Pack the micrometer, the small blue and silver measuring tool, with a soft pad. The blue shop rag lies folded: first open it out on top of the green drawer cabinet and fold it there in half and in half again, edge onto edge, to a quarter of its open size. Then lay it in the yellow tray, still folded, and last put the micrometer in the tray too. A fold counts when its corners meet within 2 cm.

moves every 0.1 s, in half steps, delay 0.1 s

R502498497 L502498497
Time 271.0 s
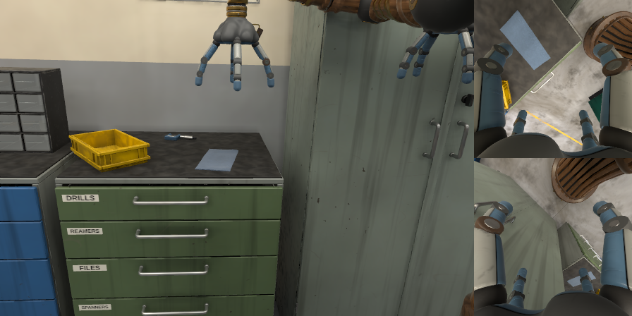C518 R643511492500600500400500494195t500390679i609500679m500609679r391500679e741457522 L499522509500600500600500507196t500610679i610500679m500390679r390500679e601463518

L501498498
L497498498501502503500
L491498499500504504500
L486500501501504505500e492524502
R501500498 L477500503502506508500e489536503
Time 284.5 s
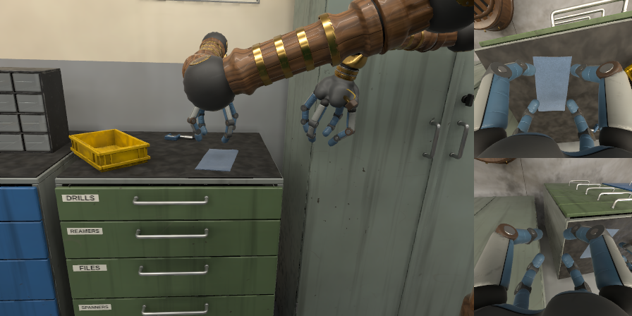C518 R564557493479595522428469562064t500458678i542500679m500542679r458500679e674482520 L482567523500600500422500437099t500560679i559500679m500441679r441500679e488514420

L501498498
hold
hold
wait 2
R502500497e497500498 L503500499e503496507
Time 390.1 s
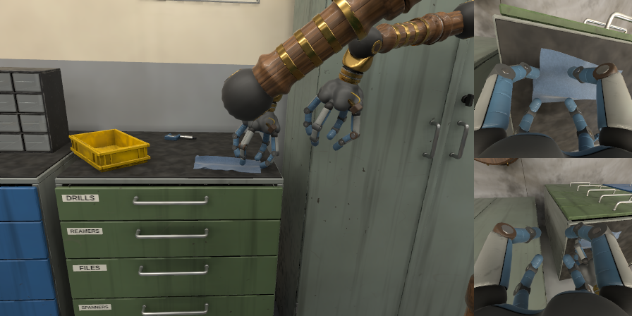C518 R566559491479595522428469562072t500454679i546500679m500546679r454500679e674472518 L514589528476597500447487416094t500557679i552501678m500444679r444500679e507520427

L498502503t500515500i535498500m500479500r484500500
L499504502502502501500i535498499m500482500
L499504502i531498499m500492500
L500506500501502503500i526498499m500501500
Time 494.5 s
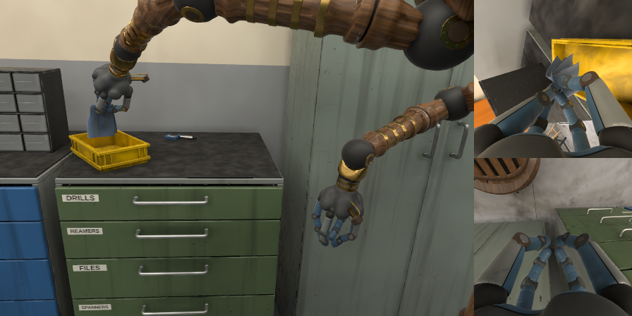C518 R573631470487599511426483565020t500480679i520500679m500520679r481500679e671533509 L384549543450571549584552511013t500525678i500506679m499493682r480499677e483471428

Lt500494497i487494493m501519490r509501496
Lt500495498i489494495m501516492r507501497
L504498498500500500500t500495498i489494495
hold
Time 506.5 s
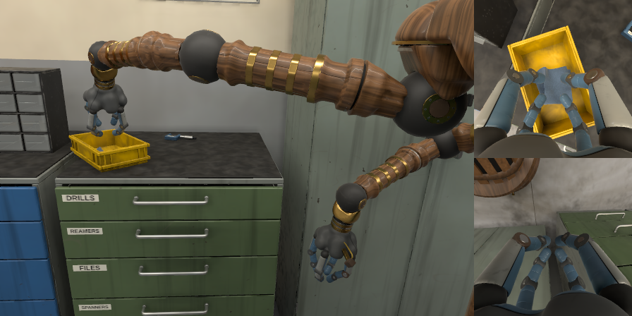C518 R573663469487599511426483565020t500480679i520500679m500520679r481500679e670565509 L386567536473586544535466587050t500535679i535500679m500465679r465500679e485500436

L482510515497468517500
L482512515498468515500
L480512514498468515500
L485508512499476513500e509522543
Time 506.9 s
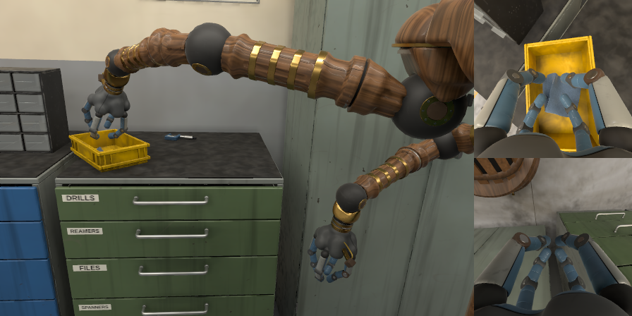C518 R573663470487599511426483565020t500480679i520500679m500520679r481500679e670565509 L380571539454582533515470594050t500535679i535500679m500465679r465500679e487498442

L495502504499488509500
hold
L504494498499500502500
L504496498
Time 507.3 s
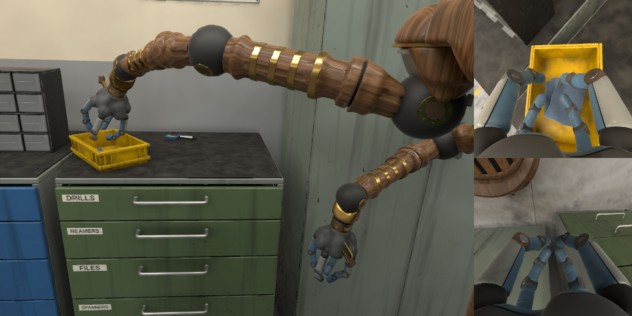C518 R573663469487599511426483565020t500480679i520500679m500520679r481500679e670565509 L379571540450581530511471595050t500535679i535500679m500465679r465500679e488498444

hold
L501504503502502501500i499500500m500501500r501500500
L492516514505504503500t500497499i494500498m500506498r505500498
L485528521509506505500t500499500i498500500m500502500r501500500
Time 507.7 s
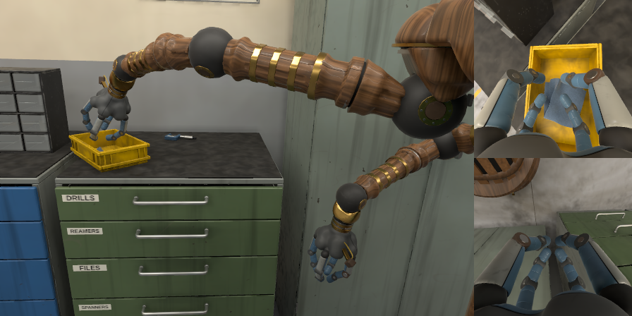C518 R573663470487599511426483565020t500480679i520500679m500520679r481500679e670565509 L378573541450580532513470595048t500534679i533500679m500466679r466500678e488502446

L484534523509508505500t500499499i498500499m500502499r502500499
L488530516506506506500t500496499i495500498m500505498r505500498
L496524507t500501500i501500500m500499500r499500500
L502518501t500498499i497500499m500503499r502500499
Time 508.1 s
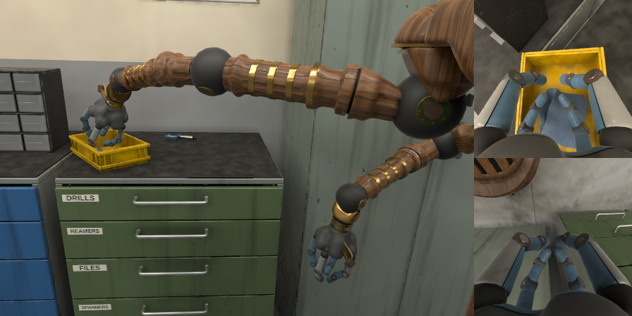C518 R573663470487599511426483565020t500480679i520500679m500520679r481500679e670565509 L374581546449577537518467593041t500531678i529500677m500471677r470500677e488511450

L504518498502502501500t500498499i496500499m500504499r504500499
L505514496
L505506496m500504499
Lt500503502i505500502m500495502r496500502
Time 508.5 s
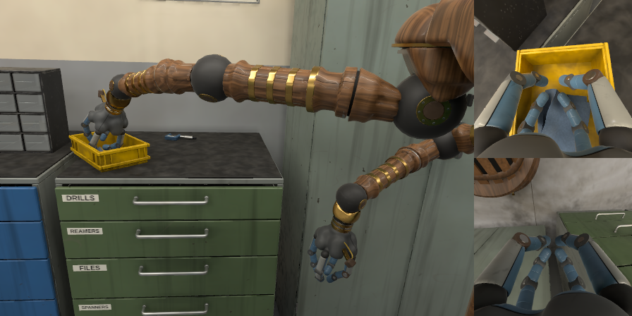C518 R573663470487599511426483565020t500480679i520500679m500520679r481500679e670565509 L374584546449577538518466592036t500530677i526500676m500474676r473500676e488514450

Lt500502501i503500501m500497501r497500501
Lt500499500i498500500m500502500r502500500
Lt500500501i503500502m500497502r497500502
Lr497500502
L507494493i504500501m500496501
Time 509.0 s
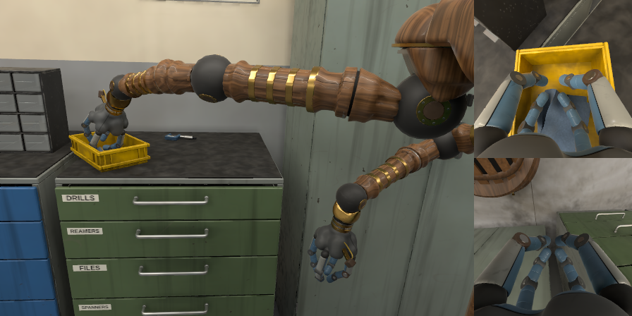C518 R573663470487599511426483565020t500480679i520500679m500520679r481500679e670565509 L374584546449577538518466592040t500531678i529500678m500471678r471500678e488514450

Li502500500m500498500
L506492494
hold
hold
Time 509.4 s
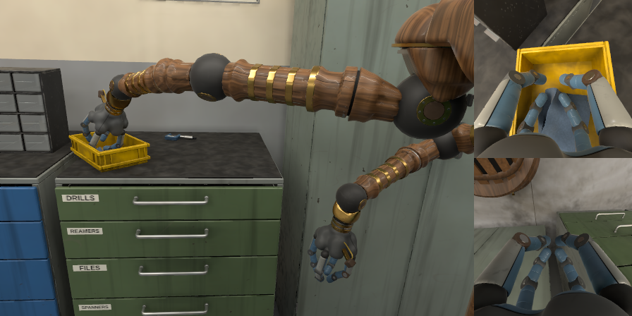C518 R573663470487599511426483565020t500480679i520500679m500520679r481500679e670565509 L374584546449577538518466592044t500532679i532500679m500468679r468500679e488513449

hold
L505498496t500495500i495500500m500505500r505500500
L503500495
L504502493499498502500t500495500m500505500r505500500
L504500493t500495500i495500500m500505500r506500500
